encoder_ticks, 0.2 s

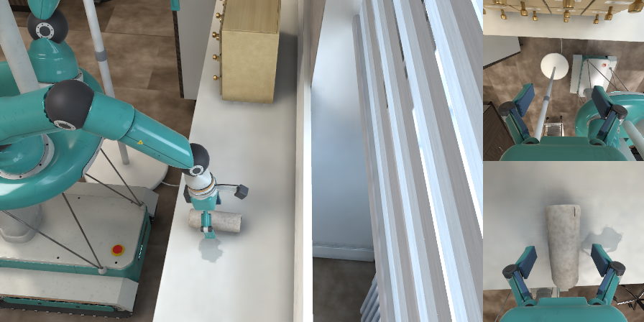R joints 6 44 95 -36 33 23, 573 -251 24, 18 0 -98, -3 -100 0, 92. L joints 13 5 102 -21 69 -6, 401 365 250, 0 0 -100, 0 -100 0, 96. Torso joints 430. Camera 675 -966 1115, -3 64 -77, 100 8 2
2114,2553,3125,1642,2427,2307,92,2193,2109,3212,1809,2835,1983,96,430

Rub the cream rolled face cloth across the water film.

2114,2553,3123,1644,2429,2305,52,2193,2109,3212,1809,2835,1982,96,430
